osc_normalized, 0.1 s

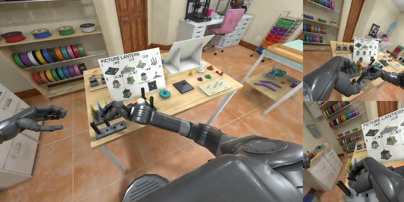R 444 66 1005, 12 84 -53, 99 -12 3, 11, tips 15 31 124, 24 57 125, 7 58 125, -10 40 60, -21 40 54. L 402 197 1111, -7 -82 -57, -100 9 0, 50, tips 15 -14 124, 21 -79 126, 4 -79 125, -12 -80 122, -28 -82 109. Base. Head -23 48. Camera 65 -28 1466, 61 -26 -75, -38 -92 0

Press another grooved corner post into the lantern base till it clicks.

[0.017, -0.086, 0.015, 0.002, 0.003, -0.143, 1.00, 0.000, 0.000, 0.000, 0.000, 0.000, 0.000, 0.000, 0.000, 0.000, 0.000, 0.000, 0.000, 0.000, 0.000, 0.000, 0.000, 0.000, 0.000, 0.000, 0.000, 0.000, -0.04, 0.000, 0.000, 0.000, 0.000, 0.000, 0.000, 0.000, 0.000, 0.000, 0.000, 0.000, 0.000, 0.000, 0.000, 0.000, 0.000, 0.000, 0.000, 0.000, 0.000]
